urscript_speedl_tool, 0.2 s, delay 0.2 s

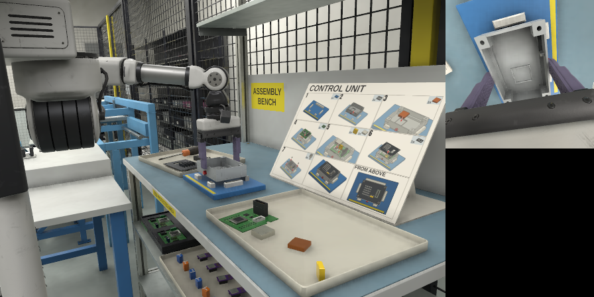R -16 227 931, 0 100 0, -89 0 -45, 89. Base. Camera 1145, -1 20 98, 100 5 0

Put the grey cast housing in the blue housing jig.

speedl(in_tool([-0.002, -0.001, 0.019, 0.00, 0.00, 0.00]), a=5)
rq_move(70)
set_base([0.000, 0.000, 0.00])
